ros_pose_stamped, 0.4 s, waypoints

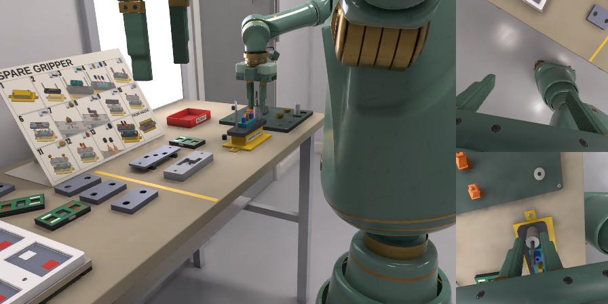R 368 -372 86, 0 0 -100, -97 26 0, 26. L 338 334 323, 0 0 -100, 0 -100 0, 110. Base. Camera 118 826 400, 26 -90 -35, -96 -26 -4
right_pose: {position: {x: 0.3676, y: -0.3718, z: 0.0862}, orientation: {x: -0.609, y: 0.793, z: 0.000, w: 0.001}}
right_gripper: {position: 0.0259}
left_pose: {position: {x: 0.3381, y: 0.3340, z: 0.3229}, orientation: {x: -1.000, y: 0.000, z: 0.000, w: 0.000}}
left_gripper: {position: 0.1100}
base: {forward: 0.0000, left: 0.0000, turn_left: 0.000}

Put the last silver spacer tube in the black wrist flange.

right_pose: {position: {x: 0.3575, y: -0.3915, z: 0.1641}, orientation: {x: -0.605, y: 0.796, z: 0.000, w: 0.002}}
left_pose: {position: {x: 0.3379, y: 0.3343, z: 0.3229}, orientation: {x: -1.000, y: 0.000, z: 0.000, w: 0.000}}
base: {forward: 0.0001, left: 0.0002, turn_left: 0.001}
